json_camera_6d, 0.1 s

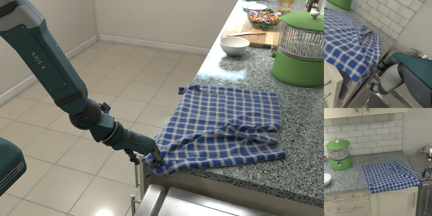R -48 153 848, 10 70 71, 98 4 -18, 32, tips 15 23 124, 21 70 125, 4 70 125. Camera 1523, 1 -84 -55
{"arm": {"position": [-0.048, 0.153, 0.848], "rotation": [0.155, -0.713, 0.684, 0.983, 0.040, -0.182], "gripper": 0.032, "thumb": [0.015, 0.023, 0.124], "index": [0.021, 0.070, 0.125], "middle": [0.004, 0.070, 0.125]}}

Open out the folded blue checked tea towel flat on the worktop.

{"arm": {"position": [-0.048, 0.153, 0.848], "rotation": [0.157, -0.711, 0.685, 0.982, 0.040, -0.183], "gripper": 0.032, "thumb": [0.015, 0.023, 0.124], "index": [0.021, 0.070, 0.125], "middle": [0.004, 0.070, 0.125]}}
